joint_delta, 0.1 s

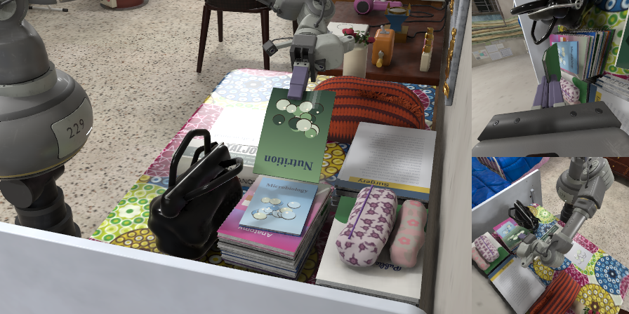R joints -40 80 -44 48 -14 82 23, 643 70 249, 2 -88 -47, -1 47 -88, 5. Torso joints 181. Camera 886 -980 769, -29 80 -52, 95 32 -4

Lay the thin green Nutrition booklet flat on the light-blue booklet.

R543511496477502505499495
